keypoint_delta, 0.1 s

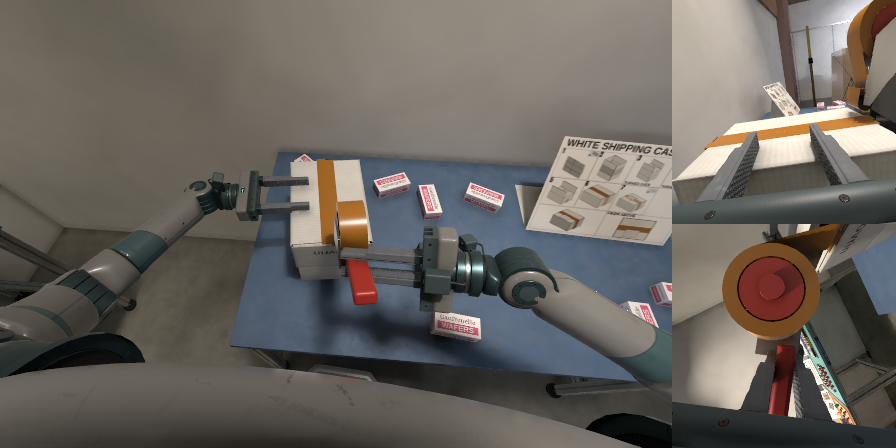R 22 463 213, -96 20 18, 5 80 -60, 22. L -82 615 478, 100 2 7, 7 0 -100, 70. Base. Head 8 58. Camera 1625, 0 85 53, 100 0 0

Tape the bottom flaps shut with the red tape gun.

R469522479499490497497484515 L500506500500502499500502499
